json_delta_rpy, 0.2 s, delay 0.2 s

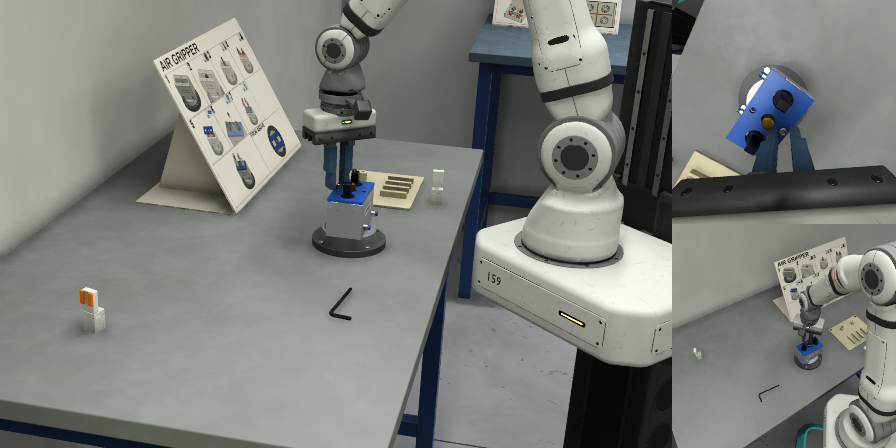R 262 -328 108, 0 0 -100, 99 -16 0, 14. Base. Camera 1235 954 681, -56 -74 -37, -80 59 4

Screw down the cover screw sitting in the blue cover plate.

{"arm": {"position": {"x": 2.2, "y": 1.0, "z": -0.1}, "rotation": {"roll": 0.0, "pitch": 0.0, "yaw": 24.9}}}
